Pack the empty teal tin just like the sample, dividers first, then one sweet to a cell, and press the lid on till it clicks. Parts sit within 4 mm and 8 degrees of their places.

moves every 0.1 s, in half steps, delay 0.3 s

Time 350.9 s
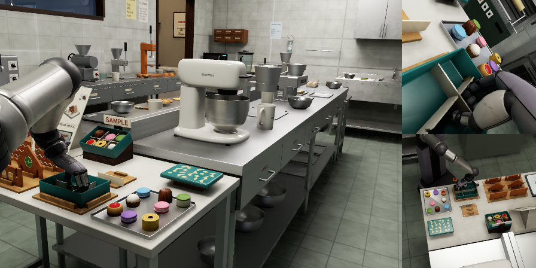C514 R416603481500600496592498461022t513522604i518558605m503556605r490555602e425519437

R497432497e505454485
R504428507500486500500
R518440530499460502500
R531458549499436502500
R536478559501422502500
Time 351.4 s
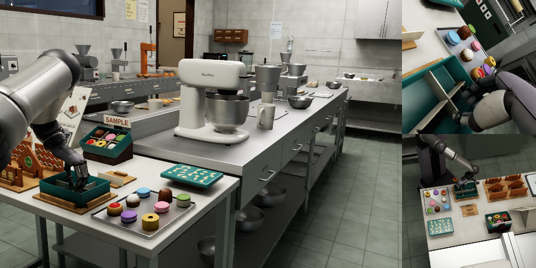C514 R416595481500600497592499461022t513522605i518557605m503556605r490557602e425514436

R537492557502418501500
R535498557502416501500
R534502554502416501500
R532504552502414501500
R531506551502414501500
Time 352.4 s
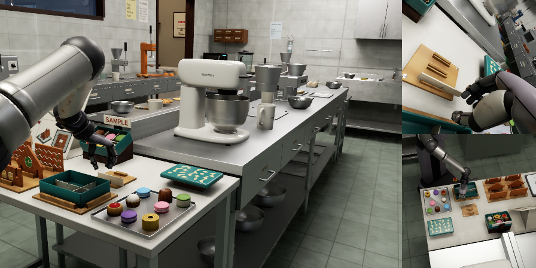C514 R429590504501600498577501563022t513522605i518557605m503556605r490557602e440508430

R514500523501474502500
R509498513502484501500
R504498507502490501500
hold
R500500500500498500500
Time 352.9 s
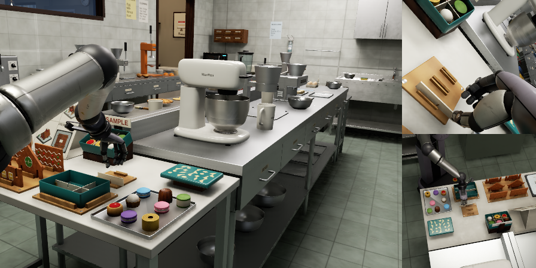C514 R434591512501600499553501585022t513522605i518557605m503556605r490557602e447511428

hold
hold
hold
R499530498
R501558496500498500500
R501568498
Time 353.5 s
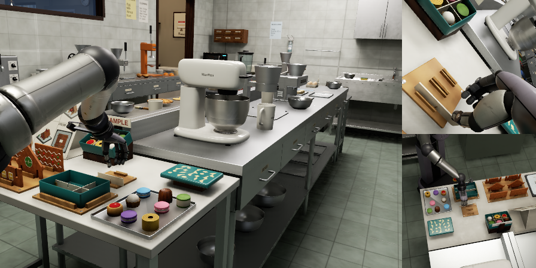C514 R434591513501600499550500587022t513522605i518557605m503556605r490557602e448512428

R500552500
R500532500
R501520498
R501512498
R501508498
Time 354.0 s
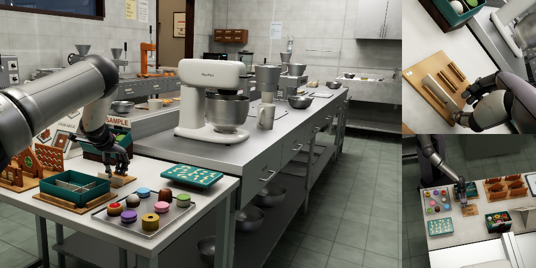C514 R435600513501600499549501587022t513522605i518557605m503556605r490557602e447517430

R498502499
hold
hold
hold
hold
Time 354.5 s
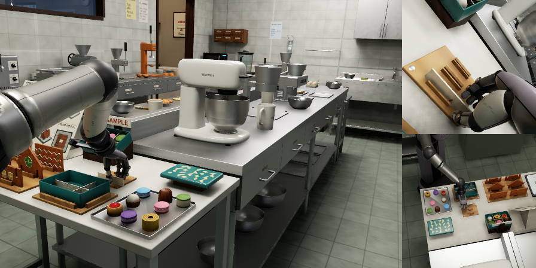C514 R435604513501600499549501587022t513522605i518557605m503556605r490557602e446519431

hold
Rt500506500i500496500m500496500r500495500
hold
Rm500496500r500495500
Rt500505500i500496500m500496500r500495500
Rt500505500i500496500m500496500r500495500
Rt500505500m500496500r500495500
Rt500505500i500496500m500495500r500495500
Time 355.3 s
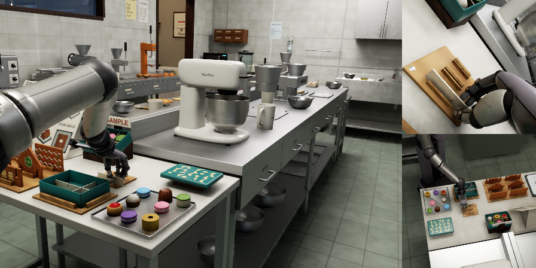C514 R435604513501600499549501587012t513528605i518553605m503552605r490552602e446519431

Rt500505500i500496500m500495500r500495500
Rt500505500i500496500m500495500r500495500
Rt500500499i500496500m500495500r500500499
R499492498t500500499i500496500m500500499
R499478498t500507498i500499499m500499499r500498499
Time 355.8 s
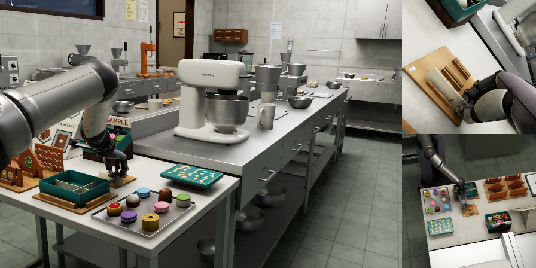C514 R435603513501600499549501587001t513533605i518547605m503546605r489545603e446519431

R497452495500506500500t501513497i500498499m500499499r500499500
R496424493500516500500t501518494i499495497m500496499
R480414483501532498500t501517494i499493497m500495498r500498499
R457424468501552498500i499491496
R432450454501568498500
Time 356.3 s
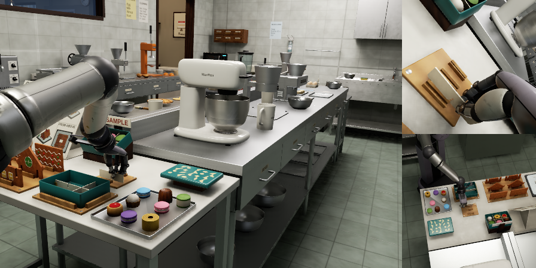C514 R435599512501600499551501586000t513535605i518546605m503545605r489544602e447517430

R423474445501578496500
R420492440501580496500
R419498438501582496500
R417500435503580497500
R414498432501580498500
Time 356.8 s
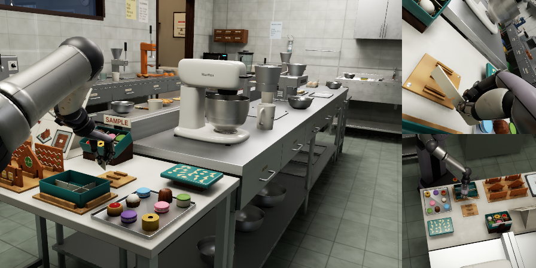C514 R425587505501600499581499559000t513536605i517546605m503545605r489544602e439508430

R423500437501568498500
R442508451501550498500
R462514468501532498500
R477516478500520500500
R487510488500512500500
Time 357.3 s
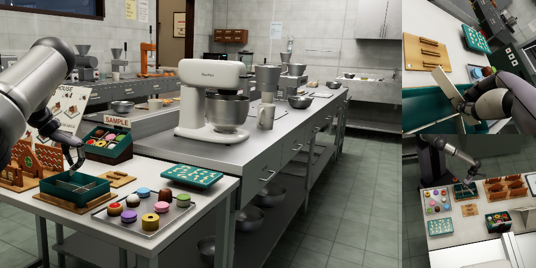C514 R410587492502600500600498508000t513536605i517546605m503545605r489544602e424509434

R492508491
R495504496500504500500
hold
hold
hold
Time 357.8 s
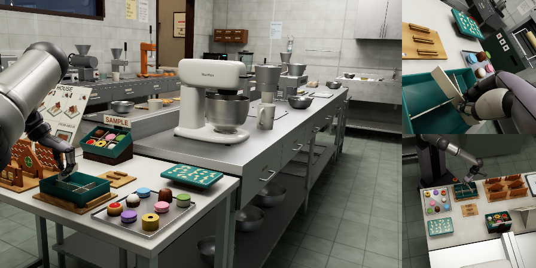C514 R406590488503600500600497495000t513536605i517546605m503545605r489544602e419511435

R499502498500498500500
R497506497502496499500
R497512497
R497518497502504499500
R494520498500520500500t500514494m501495497
R491518502500536500500
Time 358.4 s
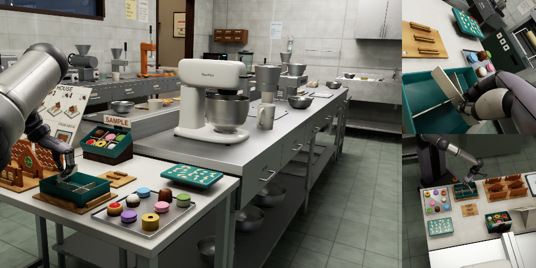C514 R405591488503600500600497496000t513536605i517546605m503545605r489544602e419512435

R491516503500546500500
R493514502500546500500
R496514501500536500500
R498514499500524500500
R498512499
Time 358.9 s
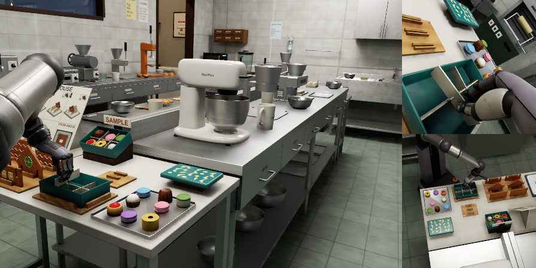C514 R404595488503600500597497477000t513536605i517546605m503544605r489543602e416517437

R499512498
R499510498
R499508498
hold
hold
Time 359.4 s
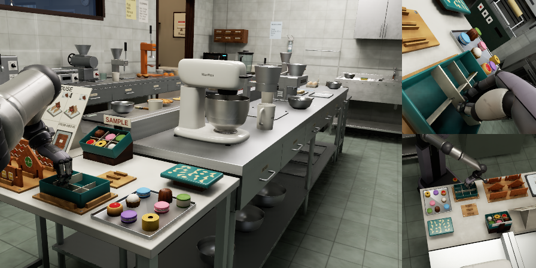C514 R404598488503600499593497463000t513536605i517546605m503544605r489543602e413523438

hold
R499500496500502500500
R499502496
R501508496
R501510498
R501512498
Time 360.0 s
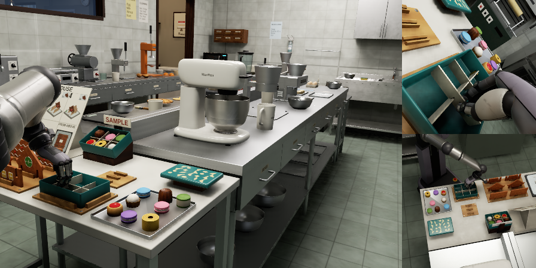C514 R404599488503600499593497463000t513536605i517546605m503544605r489543602e413524438

R499514498
R499514498
R498512499
hold
hold
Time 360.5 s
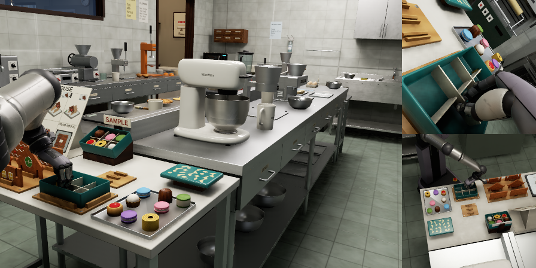C514 R404602488503600499593497463000t513536605i517546605m503544605r489543602e413525439

hold
Rt499511496i500493497m500496498
Rt500504499i500498499m500499499
Rt500499500i500501500m500501500r500501500
Rt500498500i500502500m500502500r500503500
Rt500497500i500503500m500503500r500504500
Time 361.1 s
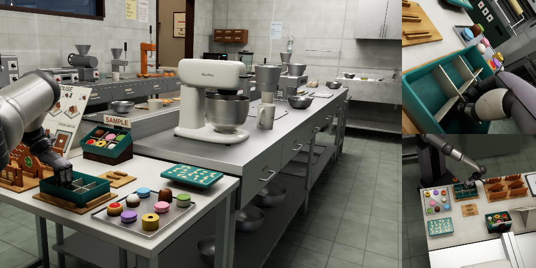C514 R404603488503600499593497463000t513536605i517546605m503544605r489543602e413526439

Rt500496500i500504500m500505500r500505500
Rt500490499i500509500m500508500r500509500
Rt500492499i500506500r500508501
Rt500494500i500503501
hold
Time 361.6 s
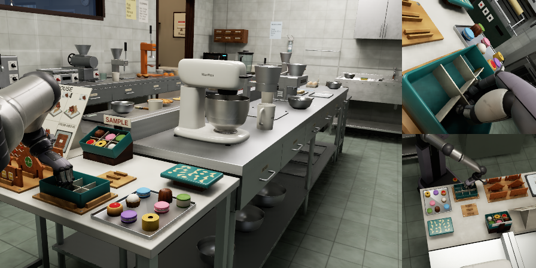C514 R404603488503600499593497463005t513531605i517550605m503549605r489548601e413527439

R501496498i500499500
R500480500
R498460499
R498438499
R504426495500498500500e509446490
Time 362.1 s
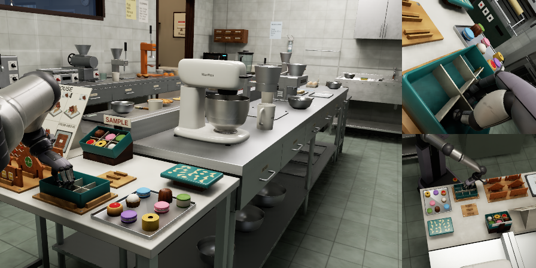C514 R404603488503600499593497463018t513524605i517554605m503554605r489555602e413527439

R533428489496492501500
R567442479489482501500
R600466472480472502500
R622486468474462503500
R636496470470456503500
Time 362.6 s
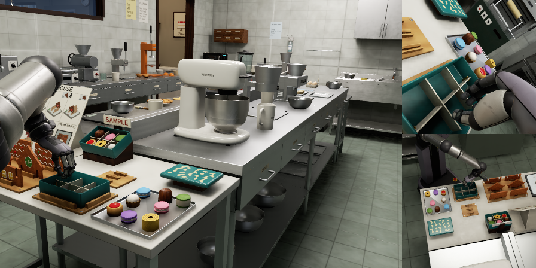C514 R406591488503600498594497465018t513524605i517554605m503554605r489555602e415518437

R640498473468454503500
R640496473466454502500
R631494473468456503500
R610494475474464503500
R588496479482474503500
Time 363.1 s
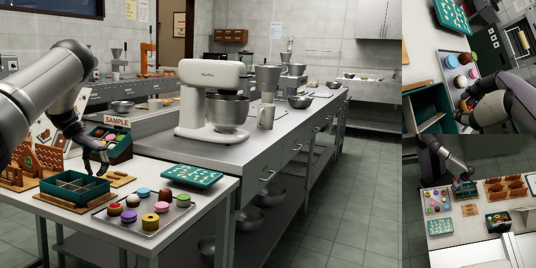C514 R433588482504598480600495494018t513524605i517554605m503554605r489555602e434509432

R563498484489484501500
R545498489494490500500
R530498492496494499500
R518498495498496499500
R509498498
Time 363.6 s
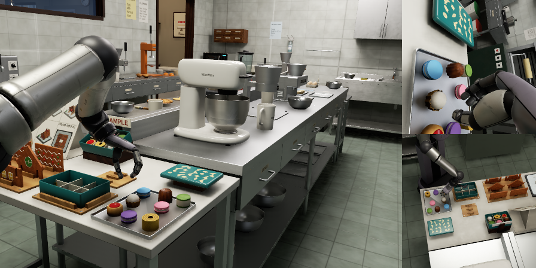C514 R454587478508594466599497516018t513524605i517554605m503554605r489555602e448507426

hold
hold
hold
hold
Rt500497500i500505501m500497499r500499499
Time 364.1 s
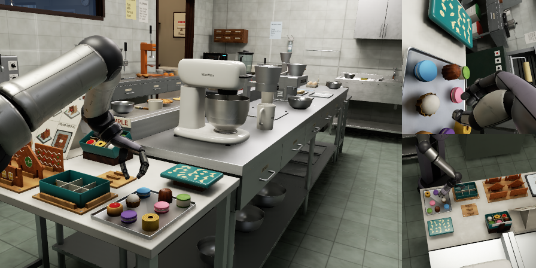C514 R457587477509593465598498518018t513524605i517554605m503554605r489555602e450507424

Rt500486501i499517502m501487489r501491494
Rt500474501i497528501m501481472r502479477
Rt500470499i496529498m502485466r502480464
Rt500477497m501494472r501489464
Rr501499477
Rm500500494r500500490
Rm500501496r500500495
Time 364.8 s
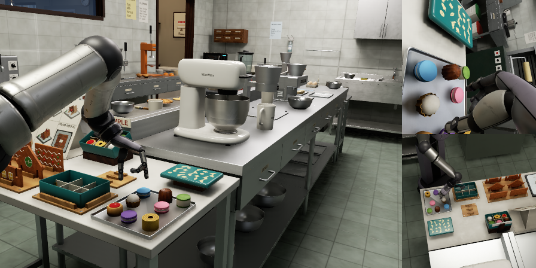C514 R457587477509593465598498518044t513502606i515580607m504536580r491535581e450507424

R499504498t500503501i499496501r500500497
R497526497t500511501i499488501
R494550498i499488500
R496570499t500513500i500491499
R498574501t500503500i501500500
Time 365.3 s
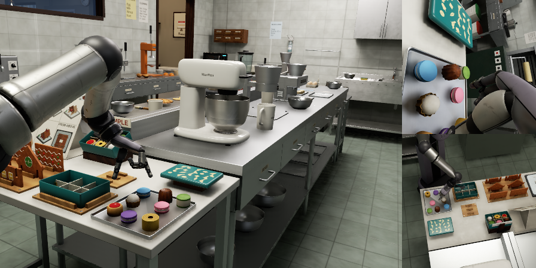C514 R457587477509593465598498518059t512490603i513586605m505536563r491533556e450507424

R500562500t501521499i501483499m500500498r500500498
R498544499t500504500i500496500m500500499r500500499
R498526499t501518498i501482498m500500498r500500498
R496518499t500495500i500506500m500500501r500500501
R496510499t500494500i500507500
